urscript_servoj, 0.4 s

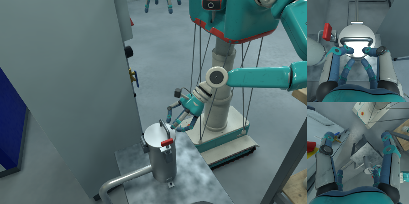R joints 101 20 -56 92 101 -107 6, 353 28 1133, 0 0 -100, 0 100 0, 126, tips 0 -73 123, 72 0 123, 0 72 123, -72 0 123. L joints 11 66 -28 115 -153 50 6, 493 407 856, 73 0 -69, 48 -71 51, 30, tips 0 23 121, 21 0 121, 0 -21 121, -21 0 121. Torso joints 455. Camera 685 862 1394, -21 -73 -65, -93 35 -10
servoj([1.7562, 0.3570, -0.9695, 1.6119, 1.7656, -1.8650, 0.0965]) # right
rq_move(0) # right
set_thumb([0.000, -0.073, 0.123]) # right
set_index([0.072, 0.000, 0.123]) # right
set_middle([0.000, 0.072, 0.123]) # right
set_ring([-0.072, 0.000, 0.123]) # right
servoj([0.1989, 1.1506, -0.4889, 1.9993, -2.6753, 0.8804, 0.1040]) # left
rq_move(194) # left
set_thumb([0.000, 0.023, 0.121]) # left
set_index([0.021, 0.000, 0.121]) # left
set_middle([0.000, -0.021, 0.121]) # left
set_ring([-0.021, 0.000, 0.121]) # left
set_torso([0.455])

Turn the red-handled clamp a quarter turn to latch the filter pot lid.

servoj([0.4713, 1.2770, -0.5401, 1.8756, -2.1359, 1.1236, -0.1289]) # left
rq_move(182) # left
set_thumb([0.000, 0.025, 0.123]) # left
set_index([0.025, 0.000, 0.123]) # left
set_middle([0.000, -0.025, 0.123]) # left
set_ring([-0.024, 0.000, 0.123]) # left
